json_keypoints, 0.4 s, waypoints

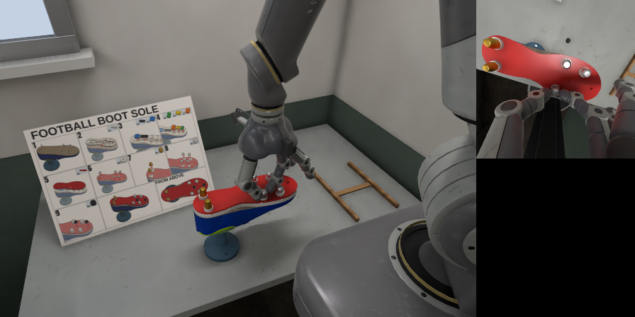R 395 98 193, 0 0 -100, 27 -96 0, 13, tips 0 -20 175, 30 110 167, 0 16 177, -30 111 168. Base. Camera -78 331 656, 76 -28 -59, -36 -93 -2
{"arm": {"points": [394.9, 98.0, 312.5, 390.6, 113.6, 192.5, 399.8, 81.6, 192.6], "thumb": [0.0, -20.3, 175.4], "index": [30.3, 110.3, 167.4], "middle": [0.0, 16.3, 176.9], "ring": [-30.3, 110.5, 167.8]}, "base": [0.0, 0.0, 0.000]}

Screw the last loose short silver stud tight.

{"arm": {"points": [396.1, 98.9, 312.4, 383.3, 104.9, 192.3, 410.1, 92.7, 192.5], "thumb": [0.0, -19.8, 175.2], "index": [30.3, 110.3, 167.3], "middle": [0.0, 13.8, 175.8], "ring": [-30.3, 109.8, 167.5]}, "base": [0.1, 0.0, 0.000]}
